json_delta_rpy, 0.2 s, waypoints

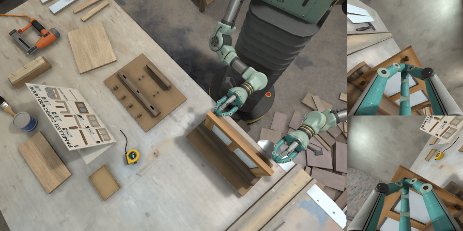R 621 1 267, 96 -27 1, 1 0 -100, 0, tips 0 -6 146, 5 3 147, -5 3 146. L 656 296 263, 97 -26 -2, 2 -1 100, 0, tips 0 5 146, 5 -3 147, -5 -4 147. Base. Camera 983 67 1157, -25 -23 -94, -58 81 -4

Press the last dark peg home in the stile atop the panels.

{"right": {"position": {"x": 4.3, "y": -1.3, "z": 0.5}, "rotation": {"roll": 0.0, "pitch": -0.1, "yaw": 0.0}, "grip": 0.27, "thumb": {"thumb_x": 0.0, "thumb_y": 25.7, "thumb_z": -17.9}, "index": {"index_x": -32.2, "index_y": -18.7, "index_z": -29.9}, "middle": {"middle_x": 31.1, "middle_y": -17.7, "middle_z": -28.4}}, "left": {"position": {"x": 4.3, "y": -21.2, "z": 21.5}, "rotation": {"roll": 1.7, "pitch": 7.5, "yaw": -0.4}, "grip": 0.26, "thumb": {"thumb_x": 0.0, "thumb_y": -25.9, "thumb_z": -17.9}, "index": {"index_x": -30.9, "index_y": 18.0, "index_z": -28.9}, "middle": {"middle_x": 30.9, "middle_y": 19.0, "middle_z": -29.0}}}
